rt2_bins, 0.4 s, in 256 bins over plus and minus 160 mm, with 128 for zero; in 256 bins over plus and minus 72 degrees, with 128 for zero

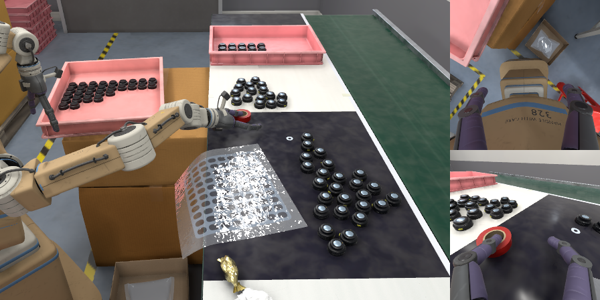R 783 -394 777, 92 -18 -35, -19 -98 0, 80, tips 0 -49 146, 0 48 147. L 285 -13 837, -1 0 -100, 0 -100 0, 126, tips 0 75 146, 0 -74 147. Camera -102 -1145 1457, 59 57 -57, 70 -72 0

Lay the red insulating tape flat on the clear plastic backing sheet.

0 128 130 138 128 128 128 80 128 125 128 128 130 128 128 128 128 128 128 128 0 128 128 128 128 128 128
